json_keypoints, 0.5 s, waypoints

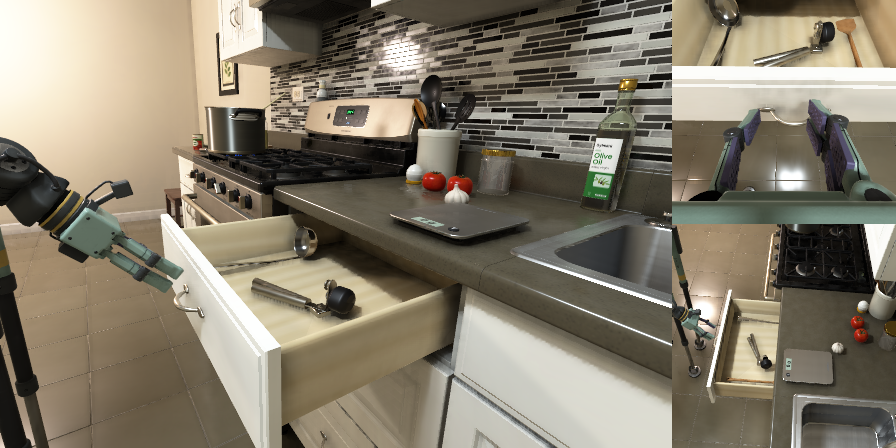R 355 426 115, 0 72 -69, 100 0 0, 60. Camera 968 348 363, -79 55 -28, 57 82 4
{"arm": {"points": [354.5, 339.6, 197.5, 314.5, 426.3, 114.5, 394.7, 426.4, 114.7]}}

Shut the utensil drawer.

{"arm": {"points": [354.5, 408.8, 186.4, 314.6, 495.3, 103.1, 394.8, 495.4, 103.4]}}
